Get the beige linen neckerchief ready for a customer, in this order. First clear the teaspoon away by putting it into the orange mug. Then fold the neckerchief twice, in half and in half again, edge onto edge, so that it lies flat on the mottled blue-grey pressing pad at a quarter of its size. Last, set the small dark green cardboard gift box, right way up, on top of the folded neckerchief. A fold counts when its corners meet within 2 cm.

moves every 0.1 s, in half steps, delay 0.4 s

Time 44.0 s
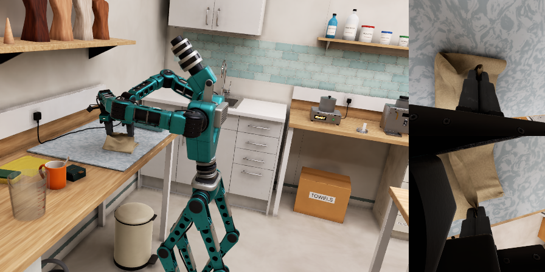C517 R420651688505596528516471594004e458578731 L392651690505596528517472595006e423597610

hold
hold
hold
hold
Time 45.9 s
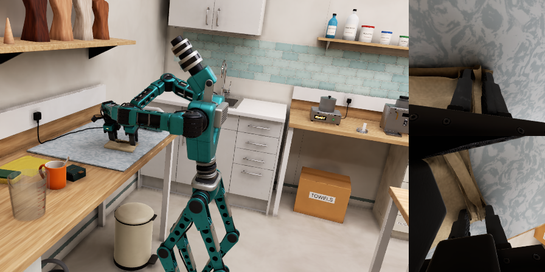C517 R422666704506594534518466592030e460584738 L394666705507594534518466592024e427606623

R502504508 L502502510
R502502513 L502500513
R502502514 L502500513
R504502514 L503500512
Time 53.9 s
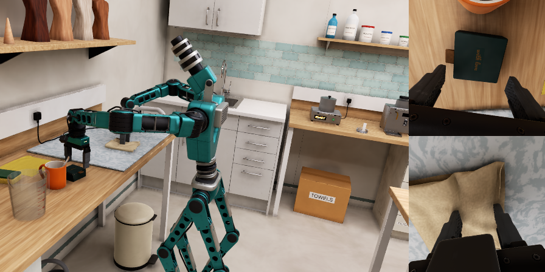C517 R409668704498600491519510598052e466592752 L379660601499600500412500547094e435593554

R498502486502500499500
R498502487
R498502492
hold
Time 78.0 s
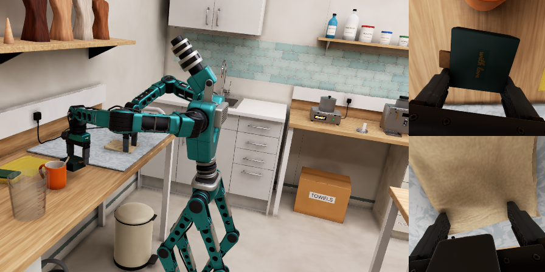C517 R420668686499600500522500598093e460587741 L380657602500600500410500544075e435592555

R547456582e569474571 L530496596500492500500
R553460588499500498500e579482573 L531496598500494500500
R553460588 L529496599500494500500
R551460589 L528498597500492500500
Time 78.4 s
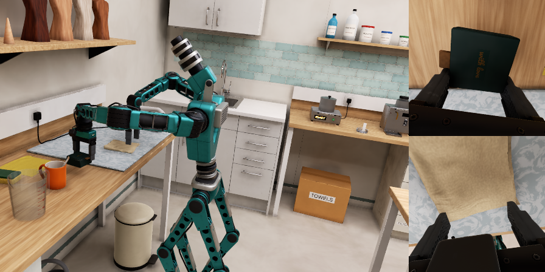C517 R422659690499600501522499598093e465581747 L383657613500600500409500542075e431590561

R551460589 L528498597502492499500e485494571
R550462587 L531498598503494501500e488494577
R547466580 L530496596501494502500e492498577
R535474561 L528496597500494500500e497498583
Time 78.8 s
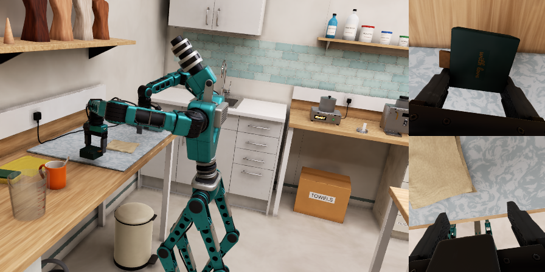C517 R432649707499600500522500598093e482577763 L389656635500600500407500537075e426589575

R523482540 L528498597500492500500
R512490521 L528498597500492500500
L528498597500494500500
L528496597502494499500e520504593
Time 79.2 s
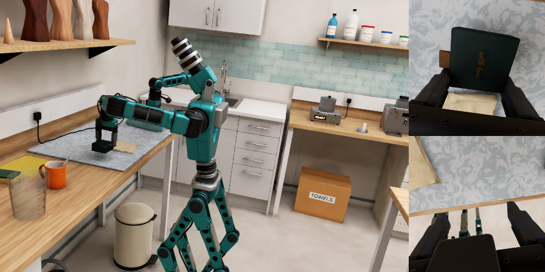C517 R445639728499600500522500598093e502579774 L397655659500600500405500531075e423588592

L528500593503494501500
L523514576501494502500
L518532556
L508534531500498500500
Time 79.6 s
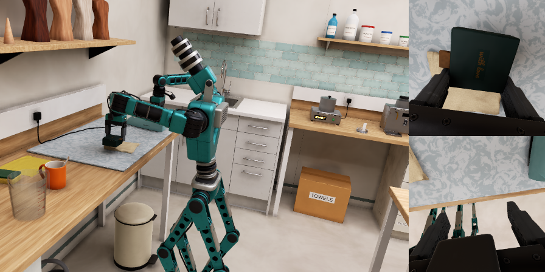C517 R448637734500600500522500598093e508580776 L402655678500600499403500526075e424590612

L502532510
R500500500 L500526500
L500522500
L500512500
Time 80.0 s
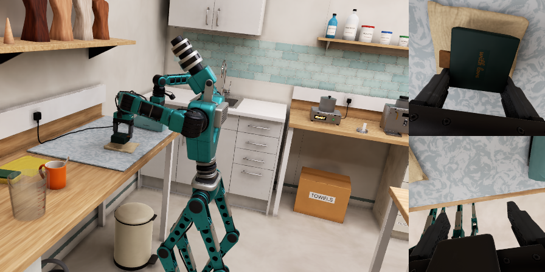C517 R448637734500600500522500598093e508580776 L408657697500600500402500522075e430593629

hold
L499500498
hold
L500500500500500500519
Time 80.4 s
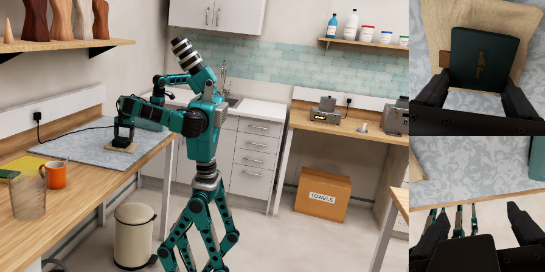C517 R448637734500600500522500598093e508580776 L408664700500600500402500521075e430597630

hold
hold
hold
hold
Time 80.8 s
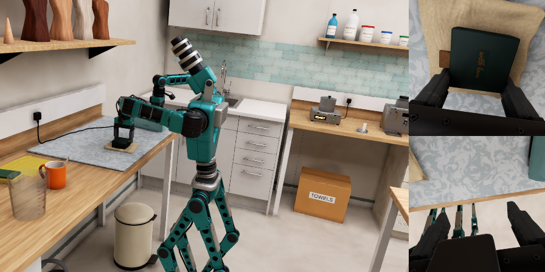C517 R448637734500600500522500598093e508580776 L408664699500600500402500521075e430597630

hold
L500496500
L500478500
L502454499e501470493
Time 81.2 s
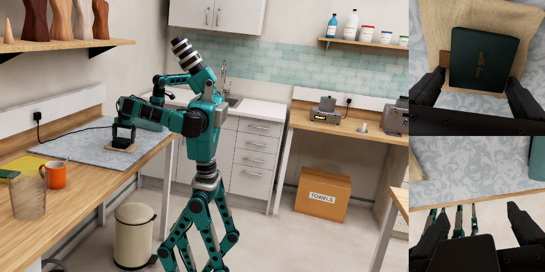C517 R448637734500600500522500598093e508580776 L408664699500600500402500521094e430597630

L506428493e499454485
L512412483e497444475
L529416464
L547430445
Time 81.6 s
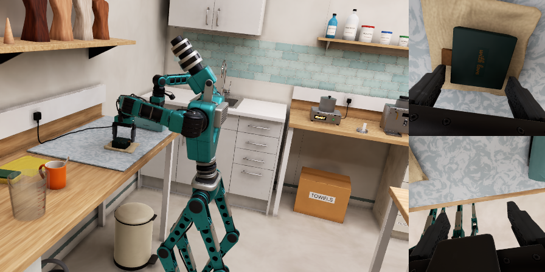C517 R448637734500600500522500598093e508580776 L408661699500600500402500521094e430596630

L554444437
L554454437
L543466451e498468445
L528476467
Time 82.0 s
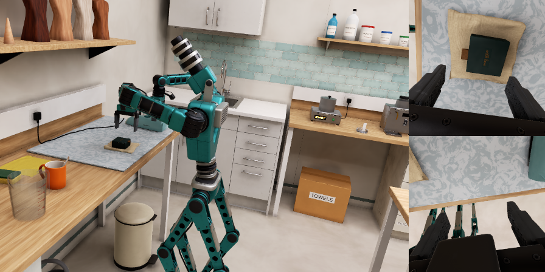C517 R448637734500600500522500598093e508580776 L413643694500600500402500521094e429585624

L515488484
hold
hold
hold
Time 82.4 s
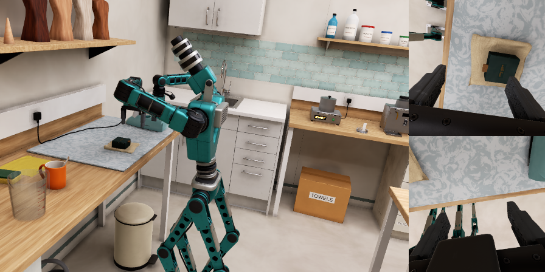C517 R448637734500600500522500598093e508580776 L423634682499600500402499521094e427576609

hold
hold
hold
hold
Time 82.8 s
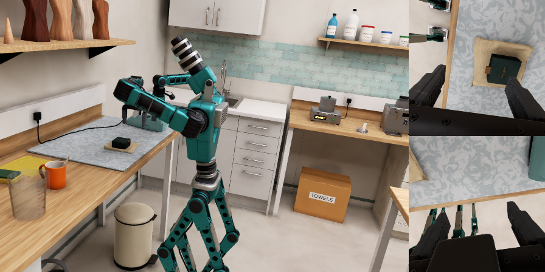C517 R448637734500600500522500598093e508580776 L425633680500600500402500521094e427575607

hold
hold
hold
hold
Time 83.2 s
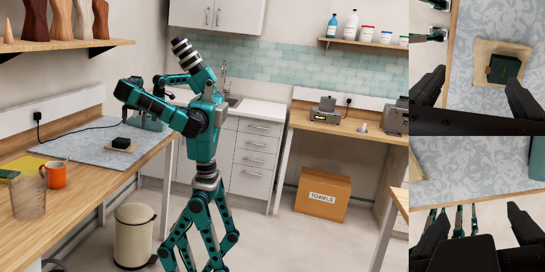C517 R448637734500600500522500598093e508580776 L425633681500600500402500521094e427575607

done
